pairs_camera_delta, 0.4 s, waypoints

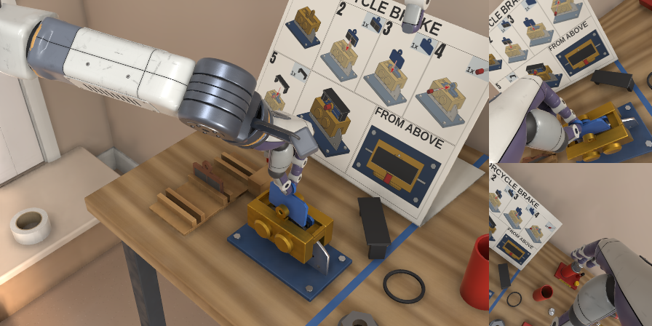R 182 -151 532, 2 76 65, 68 -49 55, 96, tips 15 -12 123, 21 106 124, 4 106 125, -13 107 122, -28 104 102. L 62 28 808, 7 75 66, -64 54 -55, 0, tips 15 -40 123, 17 -50 125, 6 -45 63, -10 -43 56, -22 -42 51. Camera 1554, -2 -76 -65

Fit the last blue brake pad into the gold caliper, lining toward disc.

R: position x=+0 y=-1 z=-1 | L: position x=-2 y=+5 z=+7 rotation rx=+0.1 ry=+0.3 rz=+0.1 grip=+1 thumb thumb_x=+2 thumb_y=-7 thumb_z=-2 index index_x=+1 index_y=+7 index_z=-3 middle middle_x=+0 middle_y=+1 middle_z=+0 ring ring_x=+0 ring_y=+0 ring_z=+0 little little_x=+0 little_y=+0 little_z=+0
